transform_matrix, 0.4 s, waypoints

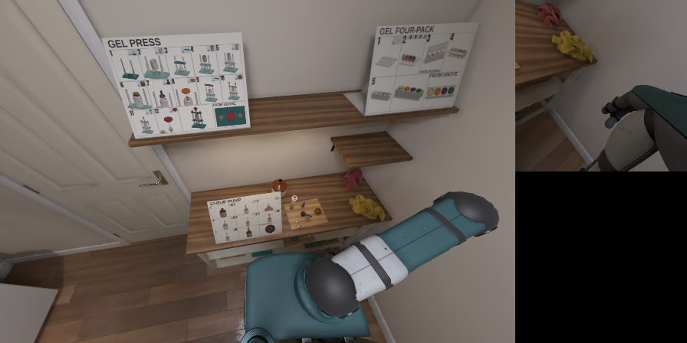R 175 -250 1022, 0 0 -100, 36 -93 0, 93, tips 15 -12 123, 19 106 124, 4 86 123. Base. Camera 16 171 1912, 63 -1 -78, -2 -100 0
matrix: 0.931 0.364 0.003 0.175 0.364 -0.931 0.001 -0.250 0.003 0.000 -1.000 1.022; gripper: 0.093; thumb: 0.015 -0.012 0.123; index: 0.019 0.106 0.124; middle: 0.004 0.086 0.123
base: 0.000 0.000 0.000

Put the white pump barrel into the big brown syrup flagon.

gripper: 0.072; index: 0.016 0.106 0.124; middle: 0.006 0.044 0.078
